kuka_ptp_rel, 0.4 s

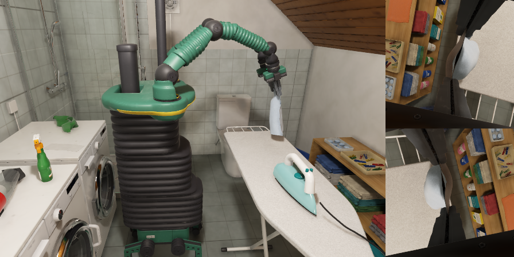R joints -30 46 -23 69 -155 -45 92, 678 -7 1182, 37 13 -92, 93 -1 37, 2. L joints 0 42 11 74 -3 41 -83, 683 94 1181, 37 -14 -92, -93 2 -38, 2. Torso joints 820. Base. Camera 117 -1337 1524, 5 92 -38, 100 -6 0

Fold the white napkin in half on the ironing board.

R: PTP_REL {A1 0.20, A2 2.68, A3 0.82, A4 1.33, A5 -1.02, A6 17.40, A7 0.64}
R: GRIP(0.0)
L: PTP_REL {A1 0.53, A2 4.28, A3 0.64, A4 -0.66, A5 -1.69, A6 -16.78, A7 -2.93}
L: GRIP(0.1)
